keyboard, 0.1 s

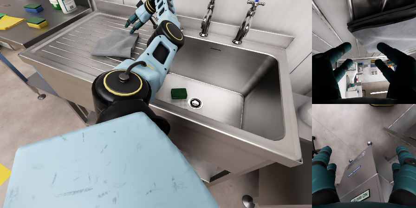R 426 268 -177, 0 100 0, -34 0 94, 112, tips 19 -66 131, 19 66 131, -19 66 131, -19 -66 131. L -124 347 764, -68 69 23, -40 -9 -91, 45, tips 19 31 131, 19 -30 131, -19 -30 131, -19 30 131. Camera 1301, 0 80 59, 100 0 0

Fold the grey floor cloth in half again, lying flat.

L> d6 s4 l1 z12 thumb 0 4 0 index 0 -5 0 middle 0 -4 0 ring 0 4 0
